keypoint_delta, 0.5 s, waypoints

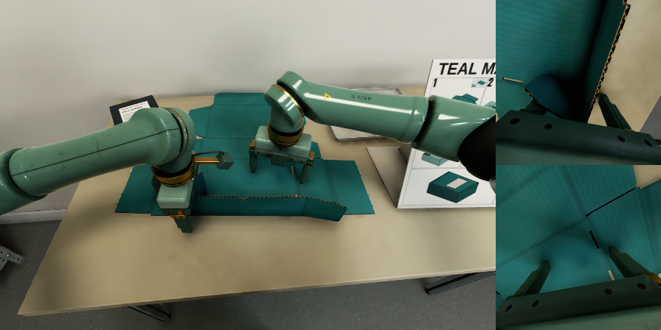R 73 438 343, 0 100 0, 96 0 -26, 110. L -122 432 243, 0 100 -1, 0 -1 -100, 80. Base. Head 0 50. Camera 453, 0 77 64, 100 0 0

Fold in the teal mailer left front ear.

R501511501495499500504499498 L531501487500499501500499501 B500500500
